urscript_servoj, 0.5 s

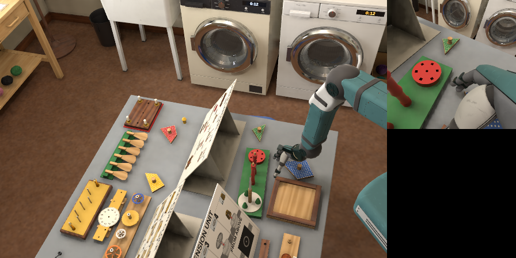R joints -11 86 90 -26 58, 557 111 867, 2 54 -84, 79 -53 -32, 96, tips 15 -11 123, 24 105 124, 6 105 125. Torso joints 951. Base. Camera -221 654 2218, 63 -18 -76, -39 -92 -10
servoj([-0.1892, 1.5079, 1.5698, -0.4591, 1.0061])
rq_move(0)
set_thumb([0.015, -0.011, 0.123])
set_index([0.024, 0.105, 0.124])
set_middle([0.006, 0.105, 0.125])
set_torso([0.951])
set_base([0.000, 0.000, 0.0000])

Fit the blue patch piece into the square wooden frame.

servoj([-0.1708, 1.5806, 1.5173, -0.4784, 1.0072])
set_thumb([0.015, -0.012, 0.123])
set_index([0.023, 0.106, 0.124])
